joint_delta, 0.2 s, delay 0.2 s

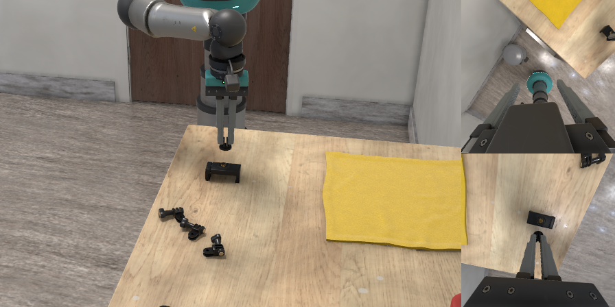R joints 67 48 -56 67 69 -98 -133, 490 -349 956, 1 0 -100, -57 -82 0, 9. L joints 102 11 -69 80 -82 115 -107, 401 -15 1181, 0 0 -100, 0 -100 0, 80. Torso joints 280. Camera 1574 -1158 1665, -70 53 -48, 60 80 2

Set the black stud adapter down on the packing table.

R431524510600501522655491 L500500500500500500500500
